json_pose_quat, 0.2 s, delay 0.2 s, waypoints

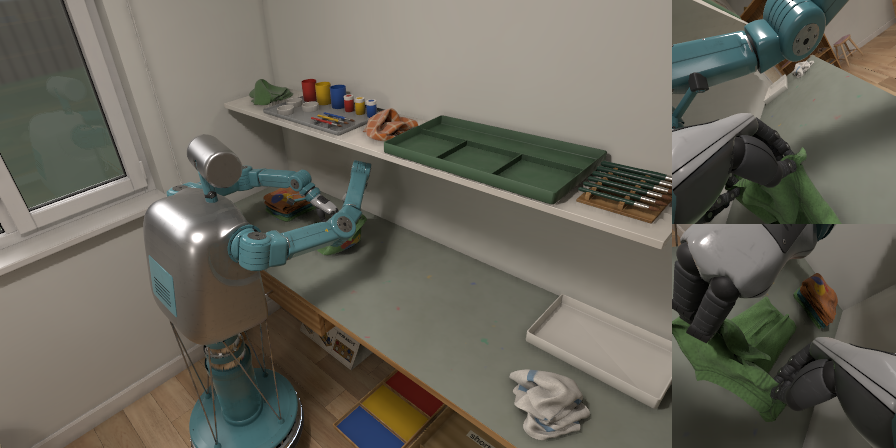R 629 -96 942, 11 -27 -96, 3 96 -27, 0, tips 16 41 124, 22 56 126, 5 55 126. L 497 -91 943, 0 -19 -98, -29 94 -18, 0, tips 17 -44 122, 22 -58 125, 5 -56 124. Base. Camera -426 -1248 1875, 54 66 -52, 74 -67 -9
{"right": {"position": [0.629, -0.096, 0.942], "rotation": [0.055, 0.009, 0.989, -0.135], "gripper": 0.000, "thumb": [0.016, 0.041, 0.124], "index": [0.022, 0.056, 0.126], "middle": [0.005, 0.055, 0.126]}, "left": {"position": [0.497, -0.091, 0.943], "rotation": [0.013, 0.148, -0.985, 0.093], "gripper": 0.000, "thumb": [0.017, -0.044, 0.122], "index": [0.022, -0.058, 0.125], "middle": [0.005, -0.056, 0.124]}, "base": [0.000, 0.000, 0.000]}

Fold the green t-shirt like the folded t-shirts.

{"right": {"position": [0.632, -0.051, 0.947], "rotation": [0.072, 0.006, 0.983, -0.168], "thumb": [0.021, 0.078, 0.102], "index": [0.019, 0.029, 0.111], "middle": [0.005, 0.042, 0.118]}, "left": {"position": [0.497, -0.045, 0.947], "rotation": [0.020, 0.149, -0.980, 0.128], "thumb": [0.021, -0.076, 0.103], "index": [0.019, -0.032, 0.112], "middle": [0.005, -0.045, 0.119]}, "base": [0.001, 0.000, 0.000]}
